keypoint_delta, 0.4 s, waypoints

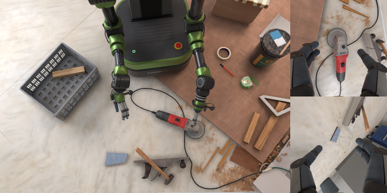R -130 1425 308, 9 68 -73, 52 -66 -55, 85, tips 0 -51 145, 12 51 147, -12 50 146. L 326 1464 300, 15 91 -38, -51 -26 -82, 98, tips 0 58 146, 12 -57 147, -12 -57 147. Camera 1648, 1 96 28, 100 -1 0

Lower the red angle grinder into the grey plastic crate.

R587500460503498493585536569t500499500i500501500m500501500 L581487523512458466518485440t500500500i500500500m500499500
